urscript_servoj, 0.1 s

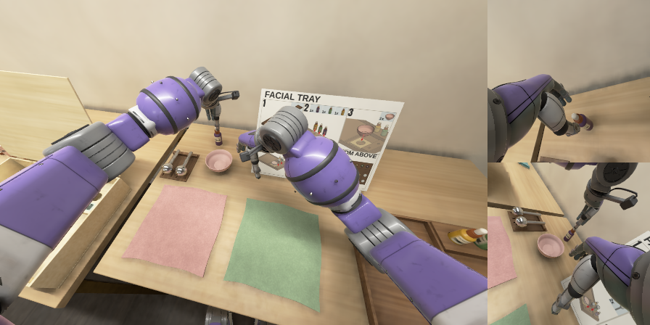R joints 61 17 -42 114 26 -92 24, 488 5 126, 0 0 -100, 87 49 0, 96, tips 15 -12 123, 21 106 124, 4 106 125, -13 107 121. L joints 92 22 -65 65 34 -73 55, 692 139 120, 0 0 -100, -97 -25 0, 48, tips 15 -15 125, 21 -78 125, 4 -78 125, -12 -79 122. Torso joints 442. Base. Head 3 51. Camera 158 4 520, 63 3 -77, 5 -100 0
servoj([1.0688, 0.2885, -0.7397, 1.9855, 0.4596, -1.5999, 0.4225]) # right
rq_move(0) # right
set_thumb([0.015, -0.012, 0.123]) # right
set_index([0.021, 0.106, 0.124]) # right
set_middle([0.004, 0.106, 0.125]) # right
set_ring([-0.013, 0.107, 0.121]) # right
servoj([1.6057, 0.3755, -1.1288, 1.1347, 0.5933, -1.2661, 0.9650]) # left
rq_move(126) # left
set_thumb([0.015, -0.015, 0.125]) # left
set_index([0.021, -0.078, 0.125]) # left
set_middle([0.004, -0.078, 0.125]) # left
set_ring([-0.012, -0.079, 0.122]) # left
set_torso([0.442])
set_base([0.000, 0.000, 0.0000])
set_head([0.0491, 0.8829])

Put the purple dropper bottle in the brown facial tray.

set_index([0.021, 0.106, 0.125]) # right
set_middle([0.004, 0.107, 0.125]) # right
servoj([1.5984, 0.3729, -1.1303, 1.1279, 0.5882, -1.2561, 0.9665]) # left
rq_move(128) # left
